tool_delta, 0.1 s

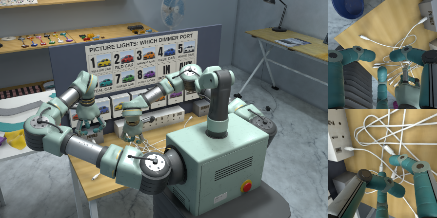R -137 835 1281, -4 89 45, -14 45 -88, 33, tips 0 28 102, 20 11 147, -20 11 147. L -305 718 1152, -7 99 15, -44 -17 88, 28, tips 0 22 132, 19 -11 132, -19 -11 133. Base. Camera 924, 0 47 88, 100 0 0

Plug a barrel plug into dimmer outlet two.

R505505534498511504501t500500500i500500500m500500500 L506482521506503481501t500500500i500500500m500500500
